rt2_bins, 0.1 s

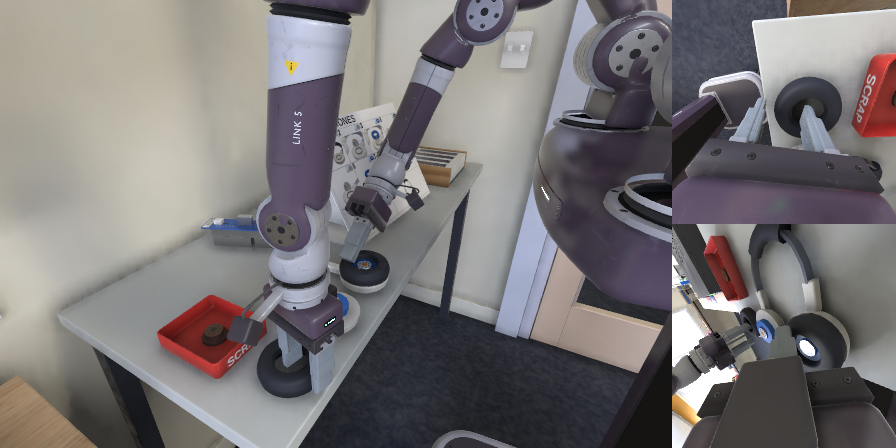R 429 -9 64, 18 70 -69, -16 -67 -73, 0. L 397 231 33, -1 0 -100, 93 -36 -1, 50. Base. Camera 226 520 412, 36 -82 -45, -92 -39 -1

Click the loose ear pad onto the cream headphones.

0 128 128 128 128 128 128 255 128 128 127 128 128 128 121 128 128 128
